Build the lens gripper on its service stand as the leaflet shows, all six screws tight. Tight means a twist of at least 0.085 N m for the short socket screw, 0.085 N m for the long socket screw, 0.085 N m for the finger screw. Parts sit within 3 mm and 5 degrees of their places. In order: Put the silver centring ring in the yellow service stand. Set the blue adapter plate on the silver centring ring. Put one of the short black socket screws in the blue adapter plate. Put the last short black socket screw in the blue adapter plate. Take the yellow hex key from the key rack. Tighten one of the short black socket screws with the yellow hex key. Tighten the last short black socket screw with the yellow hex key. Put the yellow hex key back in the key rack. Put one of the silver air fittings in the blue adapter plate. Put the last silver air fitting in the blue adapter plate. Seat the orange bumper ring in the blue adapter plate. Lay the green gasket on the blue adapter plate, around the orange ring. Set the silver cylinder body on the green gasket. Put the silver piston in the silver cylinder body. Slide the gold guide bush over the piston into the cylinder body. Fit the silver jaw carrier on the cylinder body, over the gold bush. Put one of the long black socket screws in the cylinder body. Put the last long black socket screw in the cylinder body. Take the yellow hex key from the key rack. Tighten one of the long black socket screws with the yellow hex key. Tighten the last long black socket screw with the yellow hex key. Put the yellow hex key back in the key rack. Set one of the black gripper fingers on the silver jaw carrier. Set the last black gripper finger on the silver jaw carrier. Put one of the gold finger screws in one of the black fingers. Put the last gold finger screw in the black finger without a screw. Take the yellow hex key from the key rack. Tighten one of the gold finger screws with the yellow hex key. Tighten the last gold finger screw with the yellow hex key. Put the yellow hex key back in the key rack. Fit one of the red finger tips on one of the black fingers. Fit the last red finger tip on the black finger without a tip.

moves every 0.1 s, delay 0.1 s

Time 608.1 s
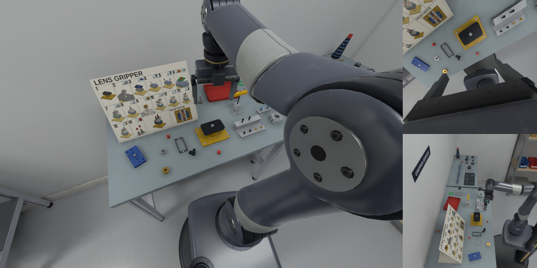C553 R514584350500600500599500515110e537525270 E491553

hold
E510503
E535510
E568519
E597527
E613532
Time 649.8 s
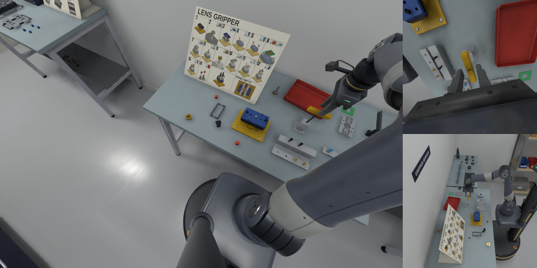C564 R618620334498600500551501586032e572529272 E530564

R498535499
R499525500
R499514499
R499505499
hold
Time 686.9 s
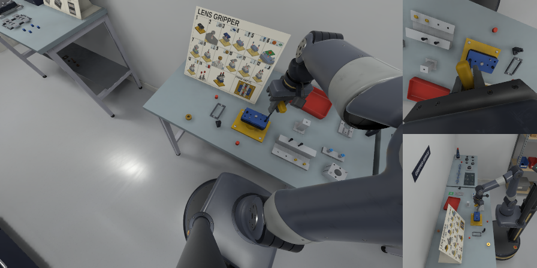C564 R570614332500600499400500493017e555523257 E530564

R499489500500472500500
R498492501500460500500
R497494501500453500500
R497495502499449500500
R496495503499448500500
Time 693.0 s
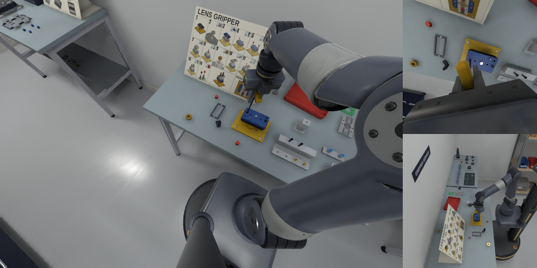C564 R553614343500600501600500495017e552524264 E530564

R500499499500556500500
R500499499500557500500
R501499499500556501500
R501499499500556501500
R500499499500556500500
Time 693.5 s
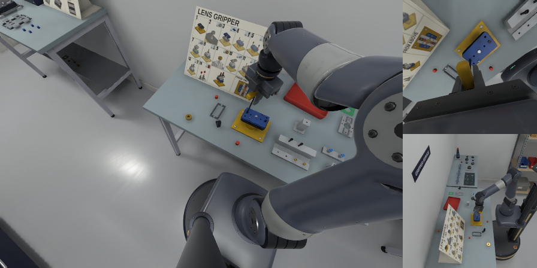C564 R553614343501600501543500410017e552524265 E530564

R500499499500556500500
R500499498501556500500
R500499498501556500500
R500499499500552500500
R500499499500532501500
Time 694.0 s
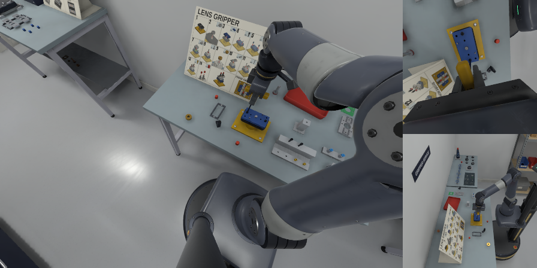C564 R553615342501600500442501418017e552524265 E530564

R501499499500512501500
hold
R500499499500500500500
hold
R500499500500499500500
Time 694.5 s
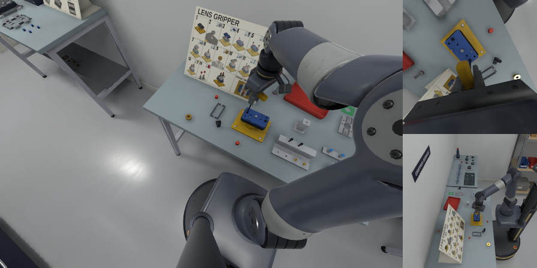C564 R553615342501600499421500438017e552524265 E530564

R500497500500492500500
R500495500500482500500
R500495499500465500500
R501498499500450500500
R501500500500444501500
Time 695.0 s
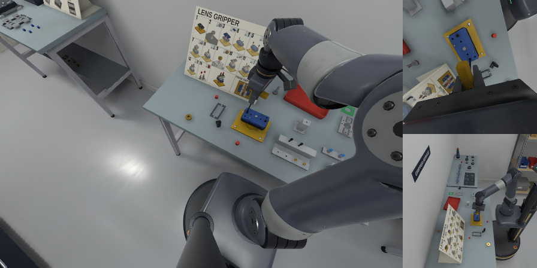C564 R553613343501600499443500418017e552524265 E530564

R501500499500442501500
R501499499500442500500
R500499500500443500500
R500500500500441500500
R500500499500441500500
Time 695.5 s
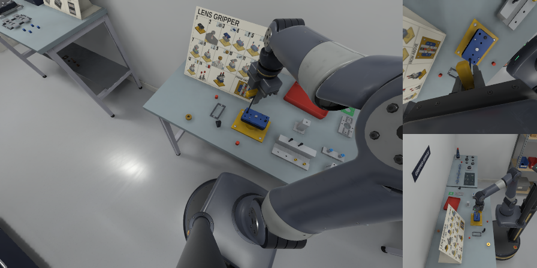C564 R553613343501600501545500411017e552524264 E530564

R500499499500442500500
R500499500500442500500
R500500500500442500500
R500500499500442500500
R500499499500442500500
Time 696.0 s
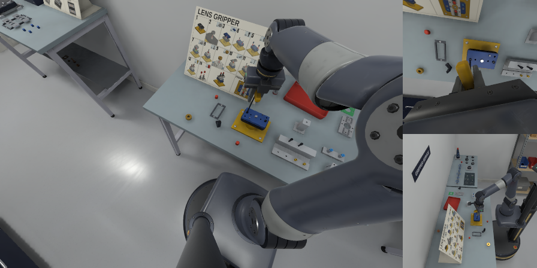C564 R553613343500600501600500500017e552524264 E530564

R500499499500441500500
R501500499500442500500
R501500498500442500500
R501499498500442500500
R500499499500442500500
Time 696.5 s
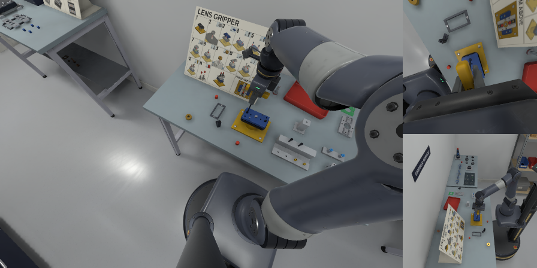C564 R552613343499600500545500589017e552524264 E530564

R501499499500441500500
R501500499500441500500
R501500499500442500500
R500500499500443500500
R500499499500442500500
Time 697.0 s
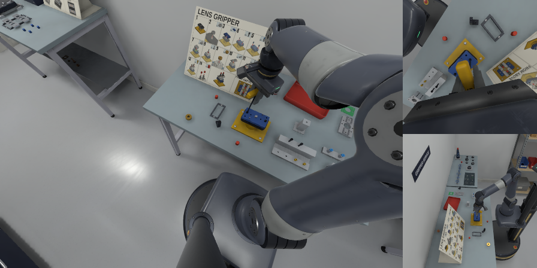C564 R553614342499600499440500580017e552524265 E530564

R502499499500446501500
R502501499500470501500
R500503500500494500500
R500503500500512500500
R500501499500524500500
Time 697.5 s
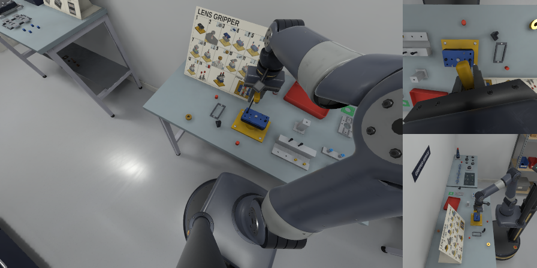C564 R553614342500600498403500524017e552524266 E530564

R500500498501539500500
R500500499501550500500
R500500500500556500500
R500500500499557500500
R500500500500557500500
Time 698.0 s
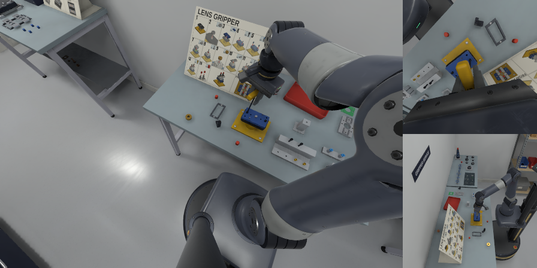C564 R552614342499600499446500584017e552524265 E530564

R500500500500557500500
R501500500500558501500
R501500499500557501500
R501500499500557500500
R500500499500557500500
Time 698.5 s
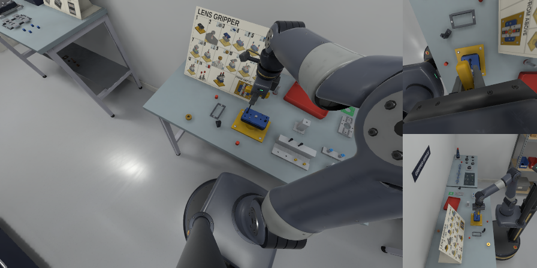C564 R553614343498600501549500587017e552524265 E530564

R500500499500556500500
R501500499500557501500
R501500499500557501500
R501500500499557501500
R500500500499558500500
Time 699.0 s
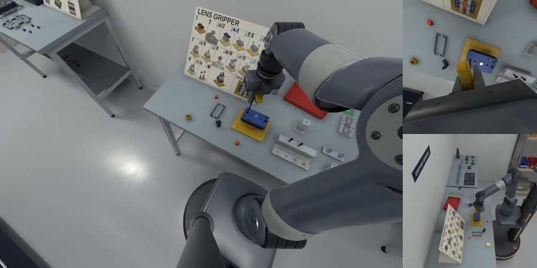C564 R553615343500600502600500498017e552524264 E530564

R500500499500557500500
R500500498501557500500
R501500498501557501500
R500500499500557501500
R500500499500557501500
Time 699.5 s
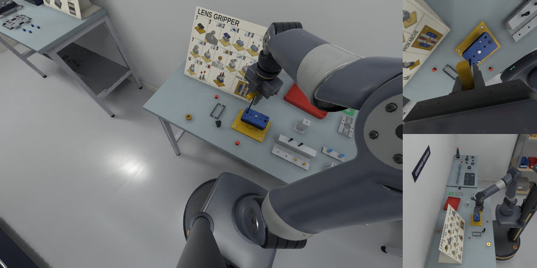C564 R553615343501600501545501411017e552524264 E530564

R500500499500558501500
R500500499500557501500
R500500499500557501500
R500499499500553500500
R500499499500533500500
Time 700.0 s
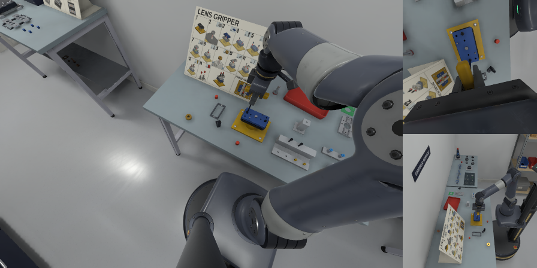C564 R553615342501600499442500418017e552524265 E530564

hold
hold
hold
R500497500500492500500
R501495500500482501500
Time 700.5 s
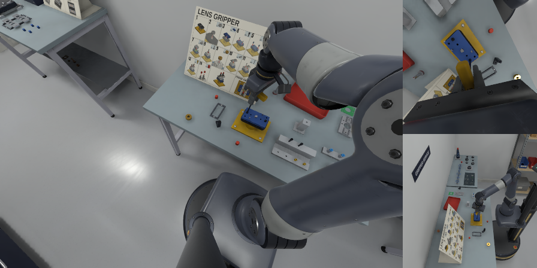C564 R553615342501600499421500438017e552524265 E530564

R501495499501465501500
R501498499501450500500
R500499500500443500500
R500500500500442500500
R501500499500443500500
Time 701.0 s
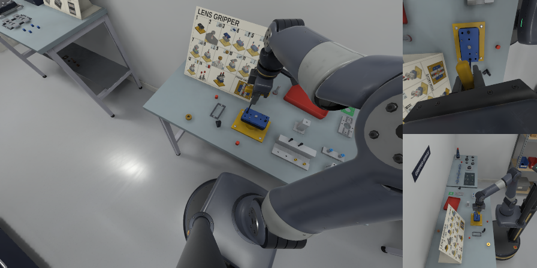C564 R553613343501600500482500402017e552524264 E530564

R501499499500442500500
R500499500500442500500
R500499500500441500500
R500500500500442500500
R500500500500442500500
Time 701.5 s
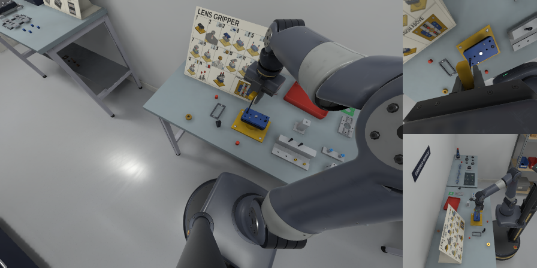C564 R553613343500600501579500439017e552524264 E530564

R500500499500442500500
R500499499500442500500
R500499499500441500500
R500499499500441500500
R500500499500442500500
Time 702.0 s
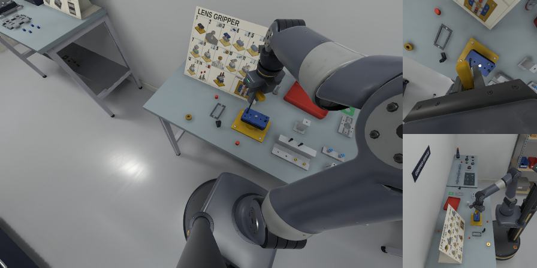C564 R552613343499600501590501543017e552524264 E530564

R501500499500442500500
R501500499500442500500
R501499499500442501500
R500499498500442500500
R501500498501442500500
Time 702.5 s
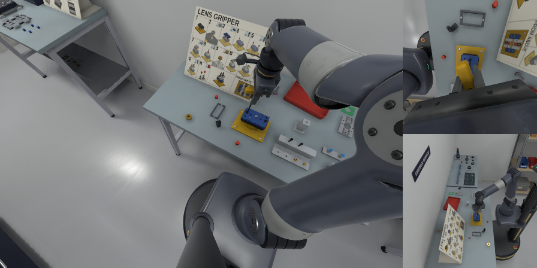C564 R552614343498600499502501600017e552524265 E530564

R501500498501442500500
R501499499500442500500
R501499499500441500500
R501500499500446500500
R500502499500469500500
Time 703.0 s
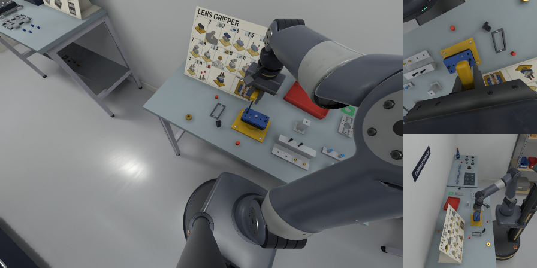C564 R553614342499600499412500547017e552524265 E530564

R500503499500495500500
R500502499500513500500
R501500499500524501500
R501500500500538501500
R500499500500550500500
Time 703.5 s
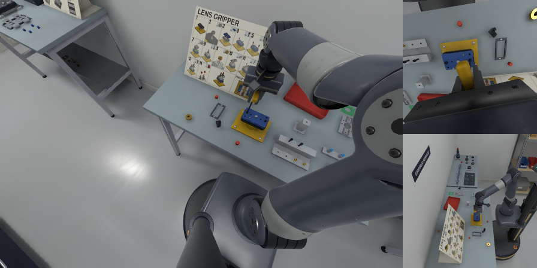C564 R553615342499600499408500540017e552524265 E530564

R500499499500556500500
R500499500500557500500
R500500500500556500500
R500500499500557500500
R500499499500557500500
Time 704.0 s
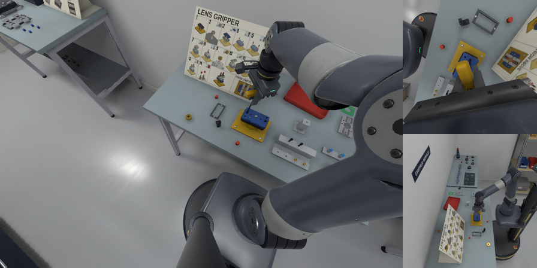C564 R552615343498600499486500599017e552524265 E530564

R501499500499558501500
R501499500499557501500
R500499499500558500500
R501499499500557500500
R501499499500557501500
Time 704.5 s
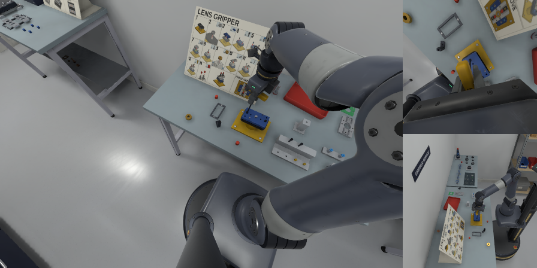C564 R553615343499600501581500559017e552524265 E530564

R501499499500557501500
R500499499499557500500
R500499499499557500500
R500499499500557500500
R501499499500556501500
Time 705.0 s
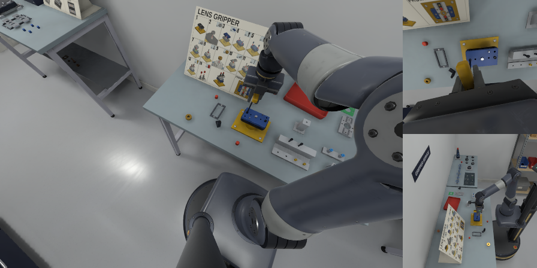C564 R553615343500600501590500456017e552524265 E530564

R501499499500557501500
R501499499500558501500
R500499499500557500500
R500499499500557500500
R500499499500557500500
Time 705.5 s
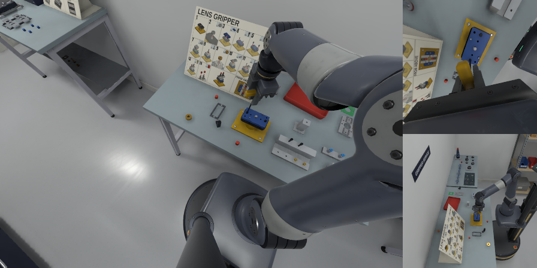C564 R553615343501600500504500400017e552524265 E530564

R499499498501557500500
R499499498501553500500
R500499499500533501500
hold
hold
